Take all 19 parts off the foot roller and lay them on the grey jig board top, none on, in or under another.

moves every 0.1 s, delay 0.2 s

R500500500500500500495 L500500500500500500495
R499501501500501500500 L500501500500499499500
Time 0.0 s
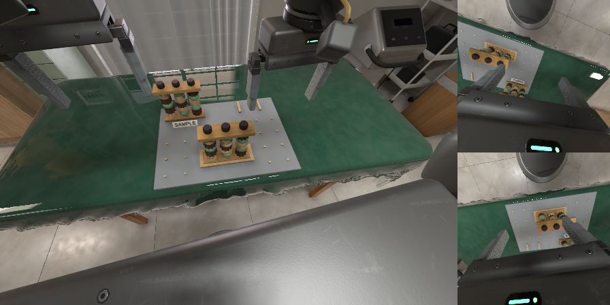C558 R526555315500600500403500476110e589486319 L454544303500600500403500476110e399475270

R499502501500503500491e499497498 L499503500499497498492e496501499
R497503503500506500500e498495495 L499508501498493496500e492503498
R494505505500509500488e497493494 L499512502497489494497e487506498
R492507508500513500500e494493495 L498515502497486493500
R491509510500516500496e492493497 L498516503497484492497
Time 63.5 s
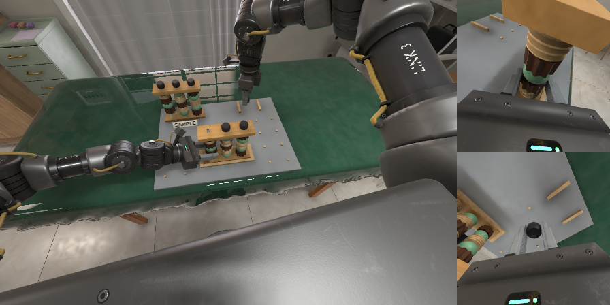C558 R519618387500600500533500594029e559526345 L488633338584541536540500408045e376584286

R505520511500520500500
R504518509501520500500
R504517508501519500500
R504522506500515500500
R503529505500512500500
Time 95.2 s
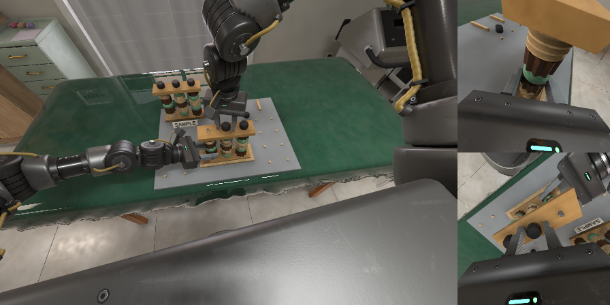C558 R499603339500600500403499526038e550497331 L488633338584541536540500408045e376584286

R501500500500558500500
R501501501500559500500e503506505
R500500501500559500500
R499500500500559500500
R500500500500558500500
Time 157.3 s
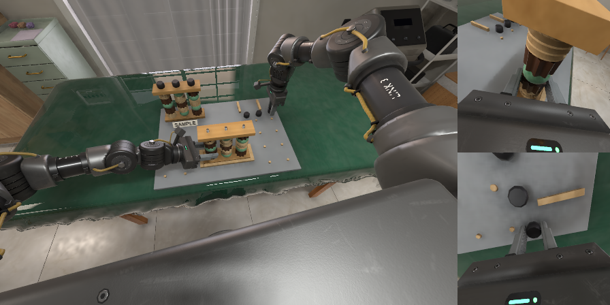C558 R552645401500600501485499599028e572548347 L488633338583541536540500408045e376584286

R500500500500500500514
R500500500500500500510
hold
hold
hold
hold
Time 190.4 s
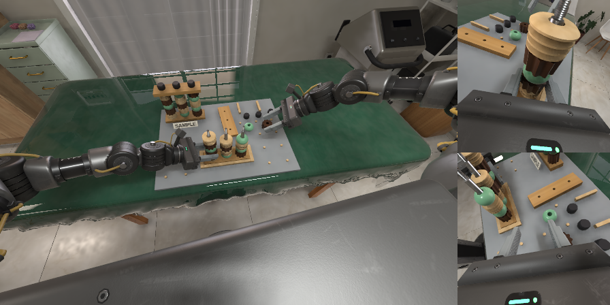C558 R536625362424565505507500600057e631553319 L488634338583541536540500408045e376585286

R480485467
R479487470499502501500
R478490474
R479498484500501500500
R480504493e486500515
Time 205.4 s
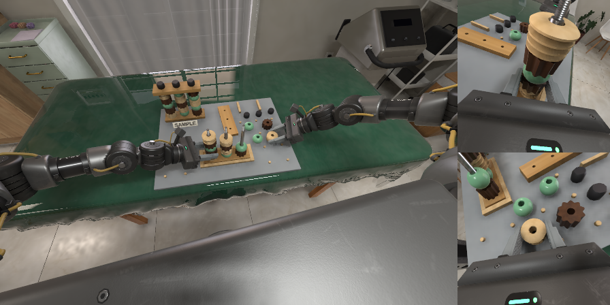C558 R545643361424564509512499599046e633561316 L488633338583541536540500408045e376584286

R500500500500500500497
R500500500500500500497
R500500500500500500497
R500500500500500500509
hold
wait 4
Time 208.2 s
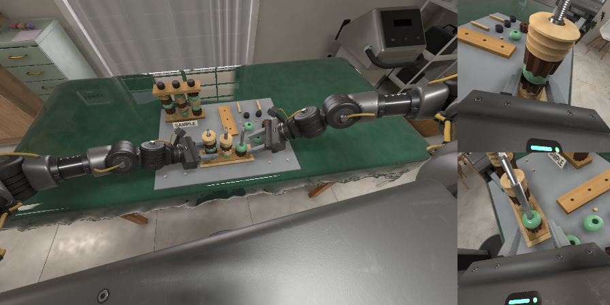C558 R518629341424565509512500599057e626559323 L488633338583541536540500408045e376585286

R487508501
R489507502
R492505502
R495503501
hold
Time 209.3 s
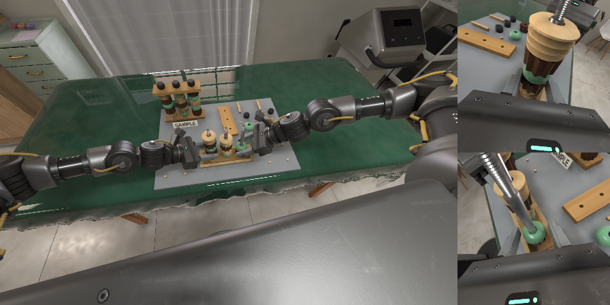C558 R510634342424564509512500599054e620563327 L488633338583541536540500408045e376585286

R500500501500500500497
hold
R500500500500500500497
hold
R500501500500500500497
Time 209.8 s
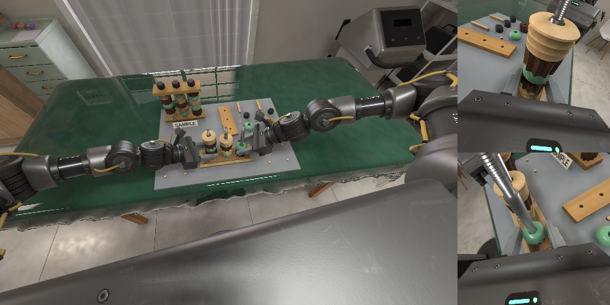C558 R510634342424564509512500599047e620563327 L488633338583541536540500408045e376585286

hold
R500501500500500500497
R500501500500500500497
R500498500500500500497
R501494501500500500497
R501487501500500500497
R501482500500500500497
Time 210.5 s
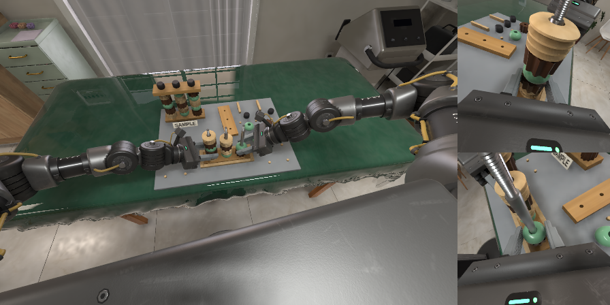C558 R510633342424564509512500599043e620562327 L488633338583541536540500408045e376585286

R500479501500500500497e502484501
R500477501500500500497
R500476501500499500497
R500476500500500500497
R500476500500500500497
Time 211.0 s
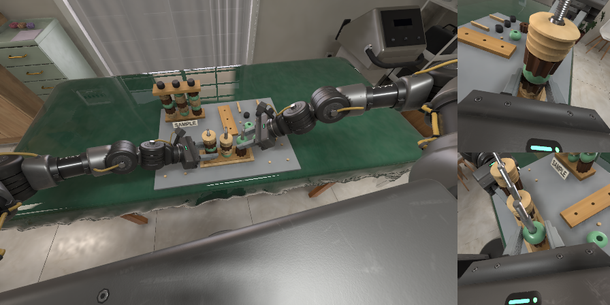C558 R510622342424564509512500599043e622555327 L488633338583541536540500408045e376584286

R500477500500500500497
R500477500500500500497
R500478500500500500497
R500478500500500500497
R500478500500500500497
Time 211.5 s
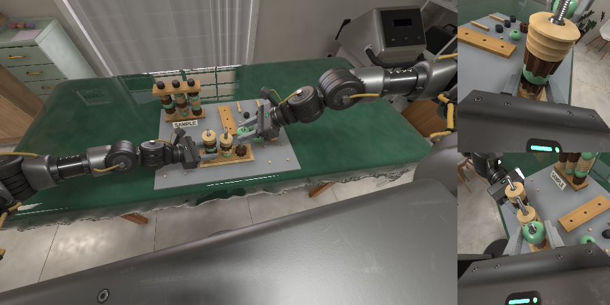C558 R510610342424564509512499599043e623548326 L488633338583541536540500408045e376584286

R500478501e502484498
R500478501
R502478501
R507478501
R518485501
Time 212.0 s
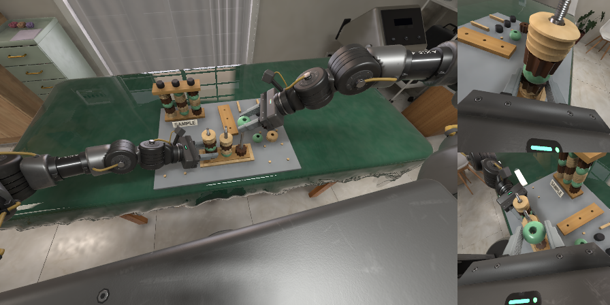C558 R510598342424564510512499599043e623541325 L488632338583541536540500408045e376584286

R532496501
R542506502
R544511502e530509466
R541516502
R538522501
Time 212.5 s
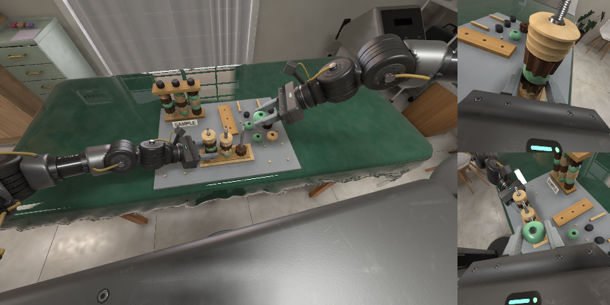C558 R524595342424564510512499599043e634541315 L488632338583541536540500408045e376584286

R533530501
R527536501
R520541501
R515543502
R511543502
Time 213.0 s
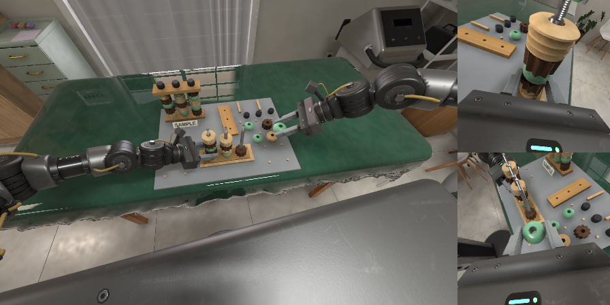C558 R541610343424564509512499599043e644548302 L488633338583541536540500408045e376584286

R509541501
R506536500
R504529500e495507508
R503524500
R501519501500500500500
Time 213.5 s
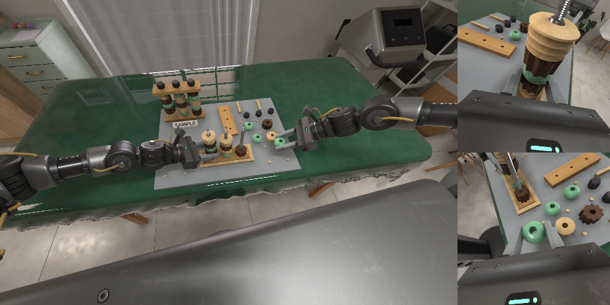C558 R547632343424564509512500599043e643555303 L488633338583541536540500408045e376584286

R500517500
R500516500
R500514500
R501512500
R501508500
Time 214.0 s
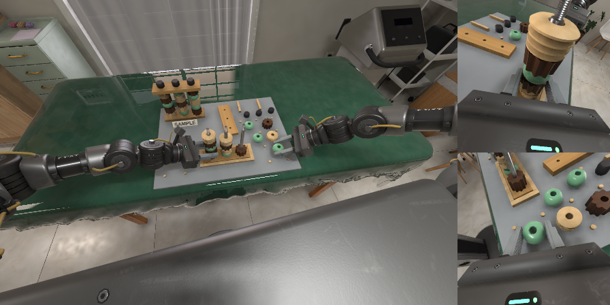C558 R547640343424564509512500599043e641557306 L488632338583541536540500408045e376584286

hold
hold
hold
R500500501500500500514
R500500501500500500510
hold
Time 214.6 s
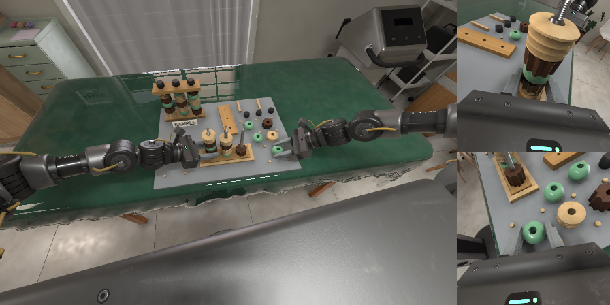C558 R547642343424564509512500599043e640558307 L488632338583541536540500408045e376584286

hold
hold
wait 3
R501497500
R502492500
R505483499
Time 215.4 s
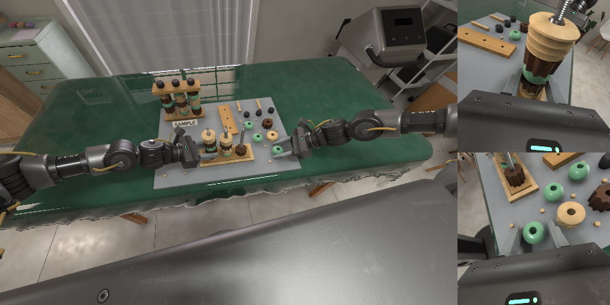C558 R547642343424564509512500599053e640558306 L488632338583541536540500408045e376584286

R505477499500500500503
R497475499
R486478499
R473487499
R464496499
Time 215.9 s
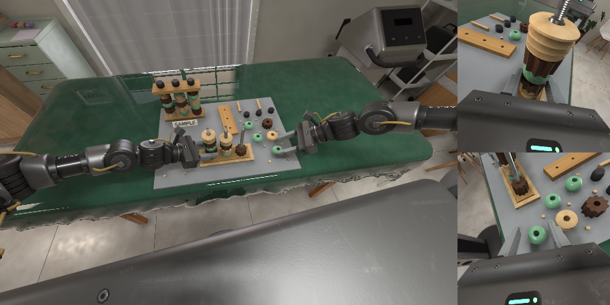C558 R546631342424564509512499599056e643554303 L488632339583541536540500408045e376584287

R460501498e477503530
R460501498
R461501498
R462502498
R468505499
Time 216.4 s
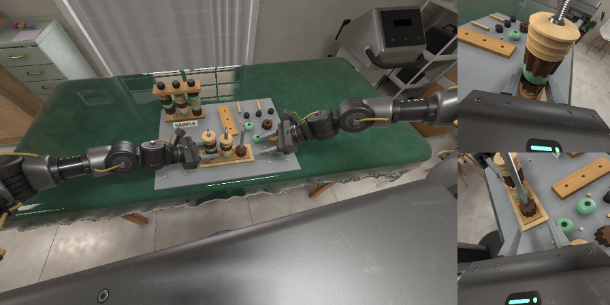C558 R527632341424564509512500599056e632558317 L488633338583541536540500408045e376585286

R474508499
R481511500
R487513500
R490512501e488506509
R491511501
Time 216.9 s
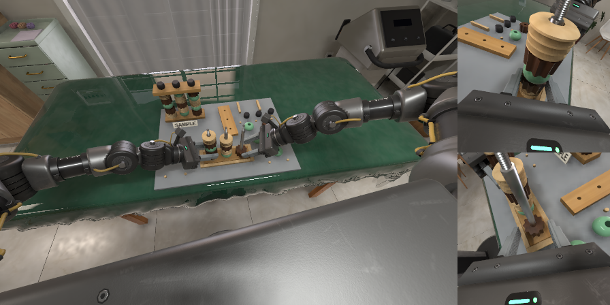C558 R514636341424564509512500599056e622563325 L488633338583541536540500408045e376585286

R492509502
R495508501
hold
R499501500
hold
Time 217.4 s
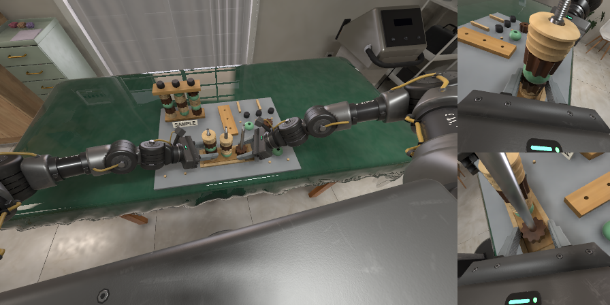C558 R511640341424564509512500599056e618564328 L488633338583541536540500408045e376584286

hold
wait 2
R500501501500500500497
hold
R500501500500500500497
R500501500500500500497
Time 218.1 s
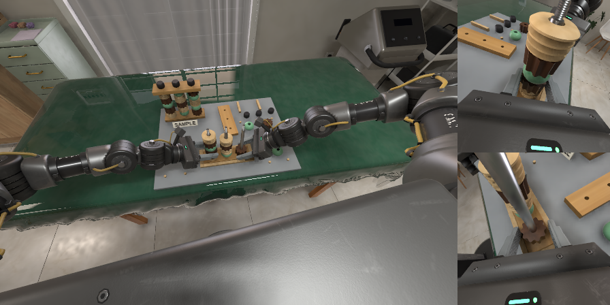C558 R510640341424564509512500599053e618564328 L488633338583541536540500408045e376584286

hold
R500501501500500500497
R500501501500500499497
hold
R500501500500500500497
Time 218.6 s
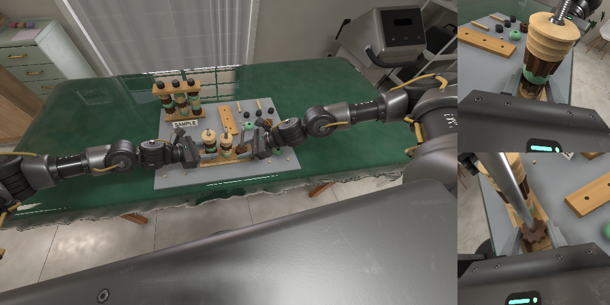C558 R510640341424564509512500599050e618564328 L488633338583541536540500408045e376584286

R500501500500500500497
hold
hold
R500501500500500500497
hold
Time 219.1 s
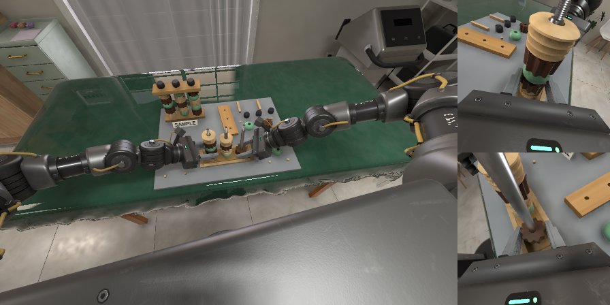C558 R510640341424564509512500599046e618564328 L488633338583541536540500408045e376584286

R500501500500500500497
R500501500500500500497e498495503
R500501500500500500497e495491505
R500501500500500500497e494489506
R500498500500500500497
R500494500500500500497
R500487500500500500497
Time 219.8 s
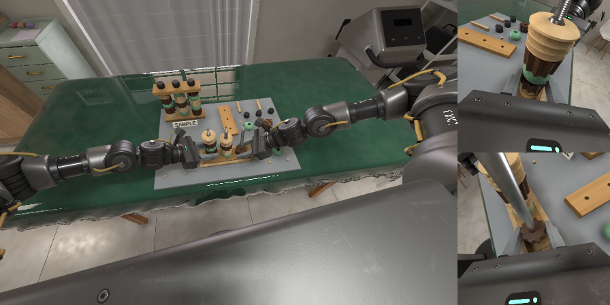C558 R510640341424564509512500599045e617562330 L488633338583541536540500408045e376584286

R500481500500500500497
R500478500500500500497
R500477500500500500497
R500478501
R499478501
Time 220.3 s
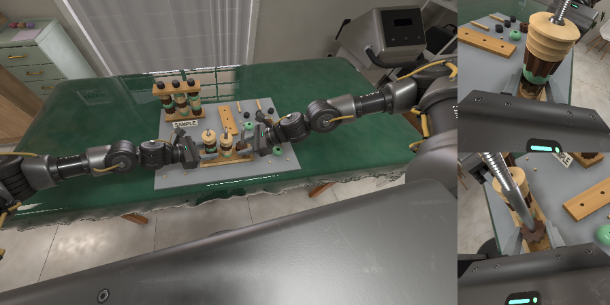C558 R511632341424564509512500599045e619556329 L488633338583541536540500408045e376584286

R499477501500499500497
R499477501500499500497
R499478501500500500500
R499478501
R499478501500500500497
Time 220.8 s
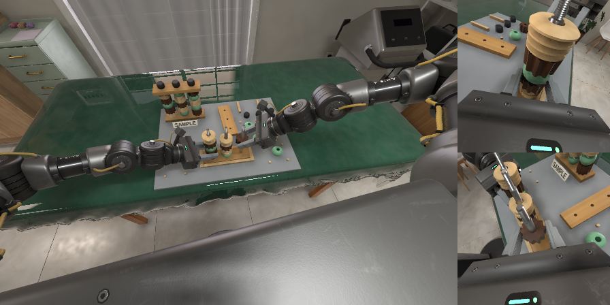C558 R510620341424564509511500599045e620549328 L488633338583541536540500408045e376584286

R499478501
R499479500
R499478500
R499478500e500484498
R499478500
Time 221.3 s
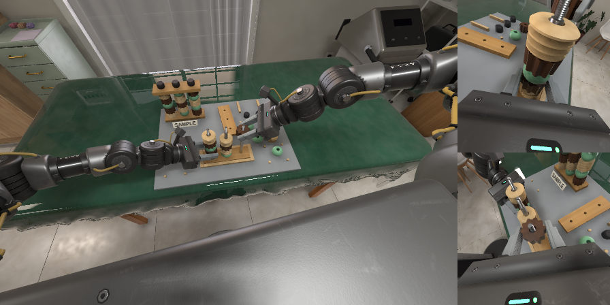C558 R510609341424565509511500599045e622542327 L488633338583541536540500408045e376584286

R500479500
R501479500
R505481497500501500500
R512486492500503500500
R521496486500506500497
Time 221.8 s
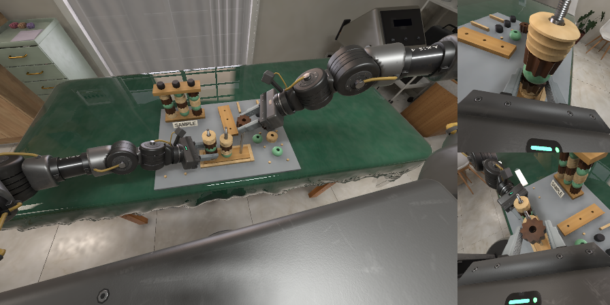C558 R510598341424564509512500599045e623535325 L488633338583541536540500408045e376584286

R529506481500507500497
R527512483500506500497
R518512489499504500497
R509510494499503500500
R506509496e505502494
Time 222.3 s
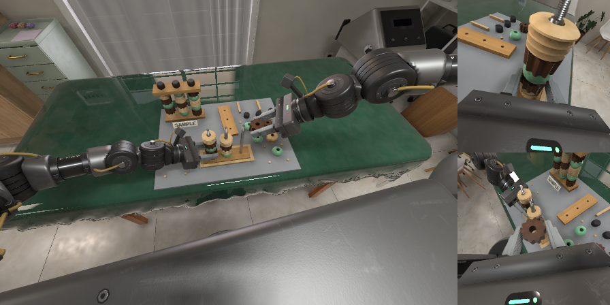C558 R522599334425564517521499598045e634539314 L487633339583541536540500408045e376584286

R506508495500502500500
R504509493500501500500e499488499
R505509495e493470503
R509514498500502500500e494473501
R512527499
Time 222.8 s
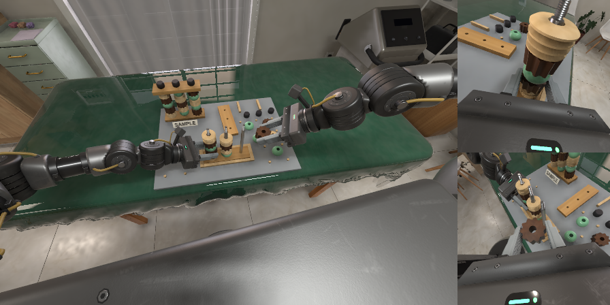C558 R524602331426564518524500597045e636538313 L487632338583541536540500408045e376584286

R512540497500502500500e508534497
R509544497500502500500e508546497
R507543497e506542497
R504539497500502500500e504537496 Le500502500
R503534498e502532496
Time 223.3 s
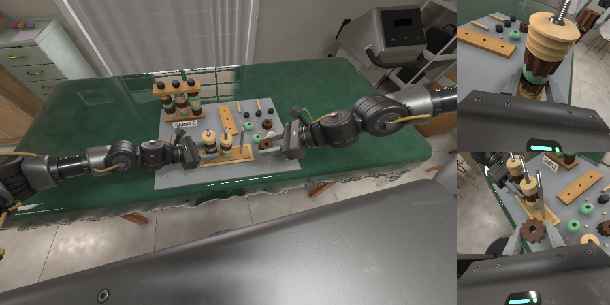C558 R529619329426564521527500596045e637547312 L487633338583541536540500408045e376584286

R502528499
R502523500e500519498
R500519500e500519497
R500516500
R500514500
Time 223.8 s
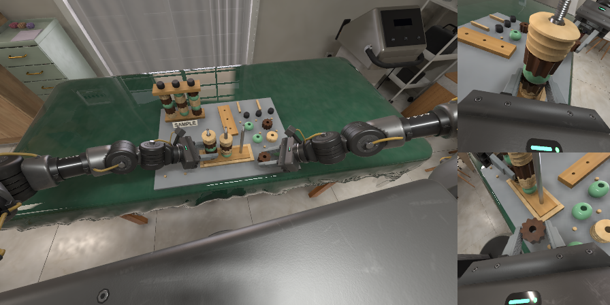C558 R531634329427564522529500596045e637558311 L488633338583541536540500408045e376584286

R500513500
R500512499
R500509500
hold
hold
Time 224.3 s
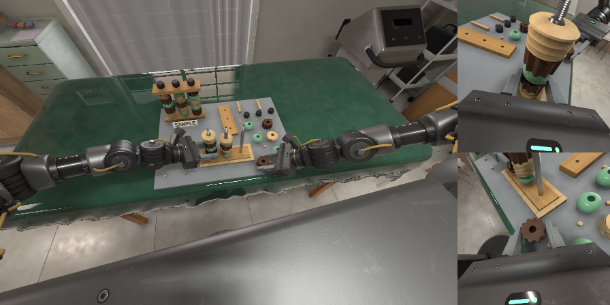C558 R531641328427564522529500596045e636563311 L488633338583541536540500408045e376584286

R500500500
hold
R500500500500500500515
R500500500500500500509
hold
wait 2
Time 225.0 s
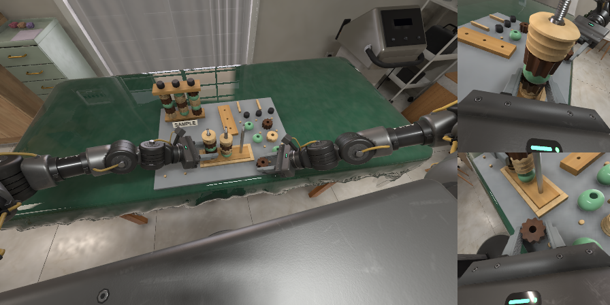C558 R531642328427564522529500596054e636564312 L488633338583541536540500408045e376584286

hold
L500501500
L500500500500500501514
L500499500500500501512
hold
R500500500
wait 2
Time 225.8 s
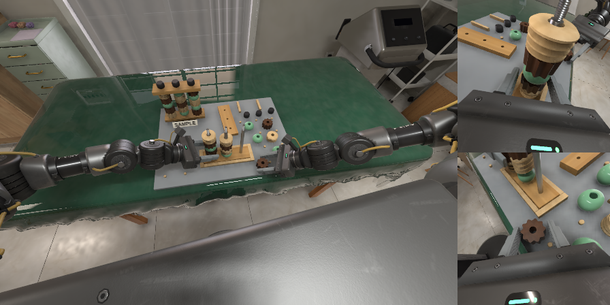C558 R531642328427564522529500596054e636564311 L488632338583542536540500408057e376584286

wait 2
R501495500 L499498500
R503489499 L499496500499500501500
R505481499 L498492499498499503500
R508475498 L498488499498499504500
R513473498 L497486499498499505500
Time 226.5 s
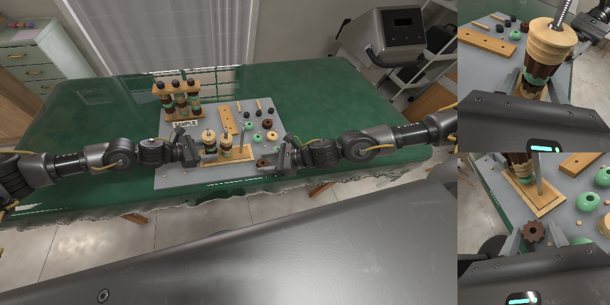C558 R532638328427564522529500596054e638561309 L487631338582544536540500409057e376582287

R519474499500499500500 L497485499498499506500
R526476501500498500500 L498485500498499506500
R531479503500498500500 L500485500498499505500
R534480504500498500500 L500486499498499504500
R535480504500498500500 L499487499498499504500
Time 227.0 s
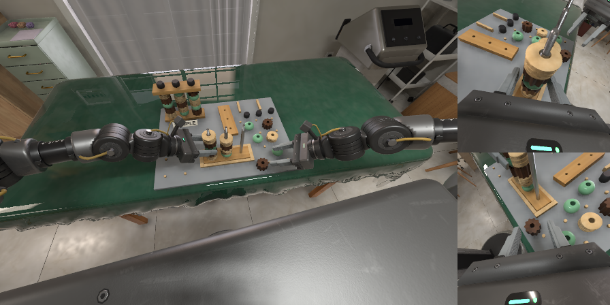C558 R541626328426564521527500596054e646555299 L486624338577552536542500409057e375574290

R535480504500497500500 L498488500498499504500
R535481504 L499487500498499504500
R536480504500498500500 L500487500498499504500
R536480503500498500500 L501487500498499504500
R534481503500497500500 L500488500498500504500e506478508
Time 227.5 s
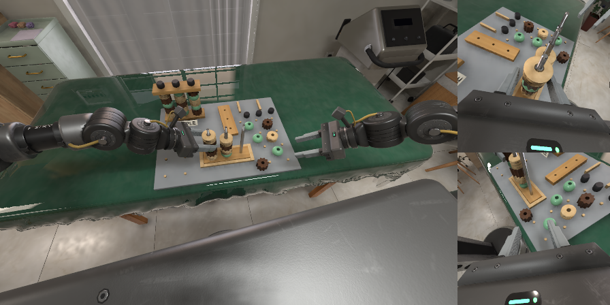C558 R559616330426564519524500597054e654552277 L486617338573559536544500410057e376565293

R530483502e504504481 L500489501498500504500
R521488502 L500492501
R513493502500499499500 L500495501499499502500
R506497501
R502499500
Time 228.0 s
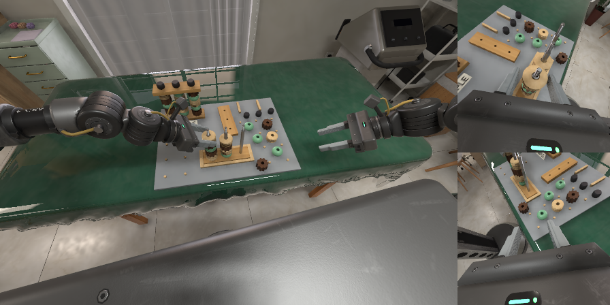C558 R574608331425564516521499598054e657553264 L486612338569564534545500411057e379555297

L500500500
hold
hold
L500500499
L501500498500500500497
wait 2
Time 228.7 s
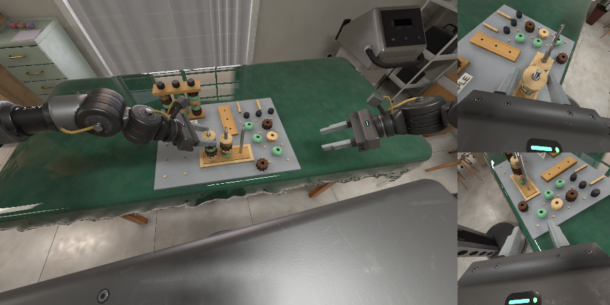C558 R575608331425565516520499598054e657553264 L486612338568564535545500411057e379555298

L500500500500500500497
hold
L500500500500500500497
hold
L500500499500500500497
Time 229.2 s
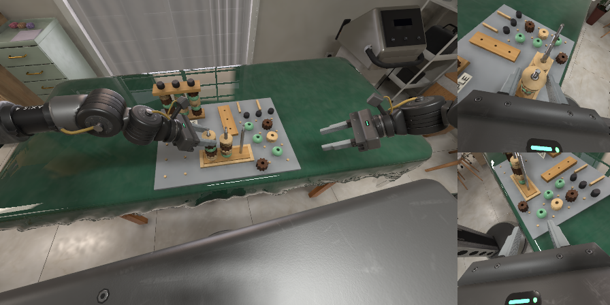C558 R575608331425565516520499598054e657553264 L486612338568564535545500411048e379555298

hold
L499500500500500500497
hold
L500500500500500500497
L500499500500500500497
L500495500500500500497
L500490500500500500497
